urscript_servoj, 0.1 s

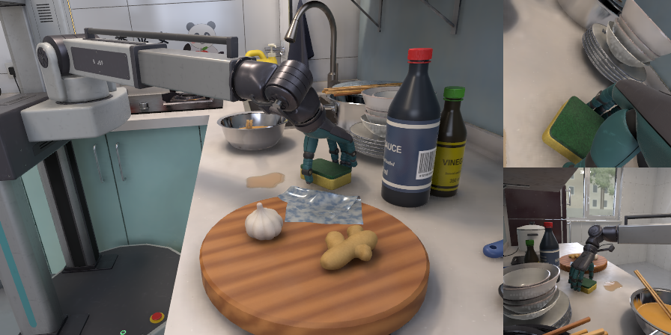R joints 42 86 258 37 -78 -81, 684 -416 841, 1 0 -100, 83 56 1, 77, tips 15 2 122, 21 93 122, 4 93 123, -12 94 120, -28 93 103. Torso joints 593. Camera 499 -1130 1141, 4 93 -36, 100 -6 -6
servoj([0.7296, 1.4982, 0.258, 0.6484, -1.3623, -1.4192])
rq_move(45)
set_thumb([0.015, 0.002, 0.122])
set_index([0.021, 0.093, 0.122])
set_middle([0.004, 0.093, 0.123])
set_ring([-0.012, 0.094, 0.120])
set_little([-0.028, 0.093, 0.103])
set_torso([0.593])

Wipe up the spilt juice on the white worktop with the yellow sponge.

rq_move(47)
set_index([0.021, 0.090, 0.123])
set_middle([0.004, 0.094, 0.123])
set_little([-0.028, 0.094, 0.103])
